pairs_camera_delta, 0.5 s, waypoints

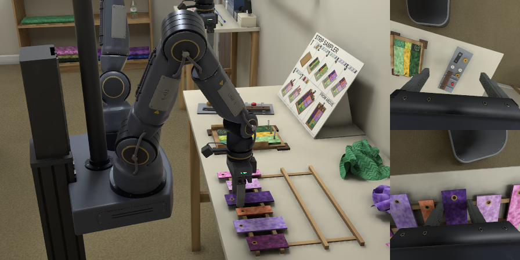R 119 182 1362, 1 90 43, -13 -42 90, 50. L 36 -311 1808, 1 90 43, -30 -41 86, 110. Base. Camera 1629, -1 -90 -43

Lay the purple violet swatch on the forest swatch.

R: position x=-1 y=-53 z=-25 grip=-5 | L: position x=+0 y=+0 z=+0 rotation rx=+0.0 ry=+0.0 rz=-0.1
